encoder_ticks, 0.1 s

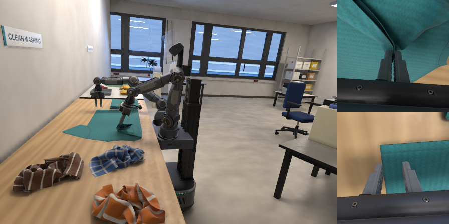R joints 3 51 11 41 -29 90 -86, 636 -265 856, 0 0 -100, -100 0 0, 31. L joints -42 2 -36 117 -31 47 27, 420 244 870, 34 4 -94, -10 99 1, 3. Torso joints 338. Base. Camera 376 1491 1318, -21 -94 -28, -98 20 7
2087,2634,2178,2512,1718,3071,1073,31,1568,2067,1640,3378,1690,2584,2360,3,338,0,0,2048

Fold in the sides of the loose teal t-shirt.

2087,2634,2178,2512,1718,3071,1073,31,1594,2137,1625,3283,1817,2672,2204,0,338,0,0,2048
